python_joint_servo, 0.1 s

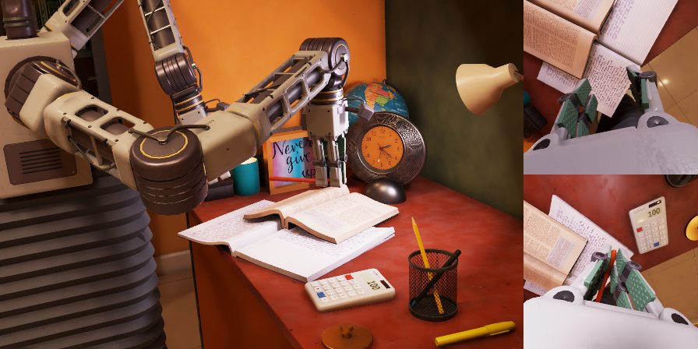R joints 54 63 -42 104 77 -107 79, 542 -387 941, 1 0 -100, -73 -69 -1, 11. L joints 135 -2 -120 117 104 -43 87, 383 -138 918, 28 -16 -95, -37 -93 5, 61. Torso joints 270. Camera 35 -1481 1318, 30 91 -29, 94 -34 -8
right.servo_j([0.934, 1.104, -0.728, 1.813, 1.351, -1.871, 1.370])
right.gripper.move(0.011)
left.servo_j([2.364, -0.033, -2.095, 2.033, 1.817, -0.745, 1.512])
left.gripper.move(0.061)
torso.move(0.270)

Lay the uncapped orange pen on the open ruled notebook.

right.servo_j([0.968, 1.113, -0.749, 1.803, 1.373, -1.875, 1.386])
right.gripper.move(0.000)
left.servo_j([2.361, -0.034, -2.097, 2.031, 1.816, -0.744, 1.510])
